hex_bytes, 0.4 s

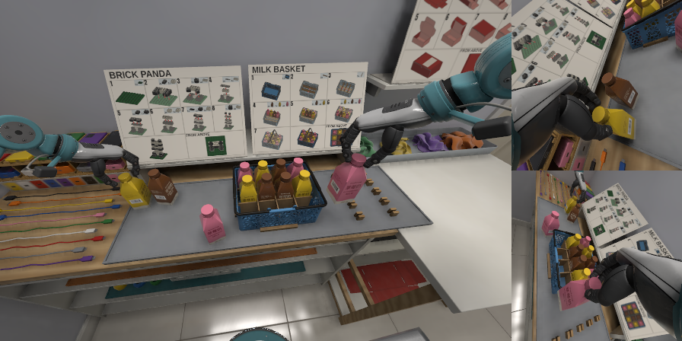R 230 244 291, 0 100 0, -78 0 62, 22, tips 15 29 124, 22 66 125, 4 66 125. L -399 373 360, 0 100 0, -59 0 -81, 47, tips 15 -16 124, 21 -78 125, 4 -78 125. Camera 515, 0 69 72, 100 0 0

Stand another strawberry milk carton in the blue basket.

8EFA068037FB7F0865ECF8008008008008008008008008008007FF80080080080083C800800800800800800800800800
